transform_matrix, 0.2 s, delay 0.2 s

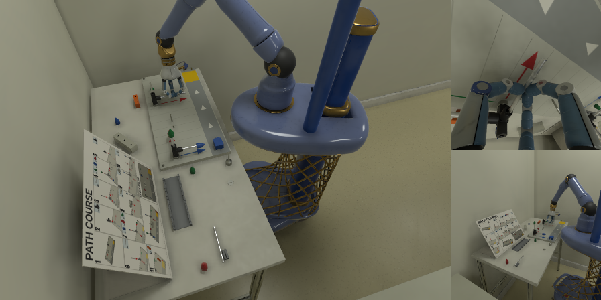R 494 -115 47, -5 26 -96, -35 90 26, 1, tips 0 -12 131, 6 5 132, -4 5 132. Base. Camera 207 883 868, 4 -64 -77, -100 -5 -1
matrix: -0.934 -0.354 -0.048 0.494 -0.354 0.897 0.264 -0.115 -0.051 0.263 -0.963 0.047; gripper: 0.001; thumb: 0.000 -0.012 0.131; index: 0.006 0.005 0.132; middle: -0.004 0.005 0.132
base: 0.000 0.000 0.000

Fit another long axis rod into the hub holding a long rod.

matrix: -0.934 -0.355 -0.047 0.492 -0.355 0.897 0.263 -0.112 -0.052 0.263 -0.964 0.047; gripper: 0.011; thumb: 0.000 0.005 0.119; index: -0.015 -0.009 0.110; middle: 0.015 -0.009 0.109
base: 0.000 0.000 0.001
